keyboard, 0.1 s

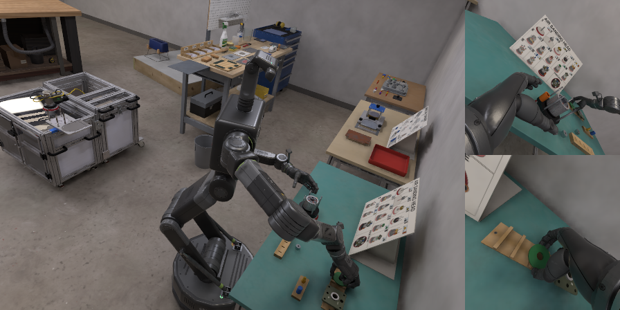R 576 996 692, 0 100 0, 86 0 -52, 53, tips 15 13 124, 24 81 125, 7 80 125, -10 40 60, -21 40 54. L 510 936 1157, -2 9 -100, -100 0 2, 96, tips 15 12 123, 21 -106 124, 4 -106 125, -13 -107 122, -28 -104 102. Base. Camera 1840, 8 56 82, 99 -14 0

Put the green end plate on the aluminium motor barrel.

R> r6 x15 ring 0 1 -2 little 0 1 -1
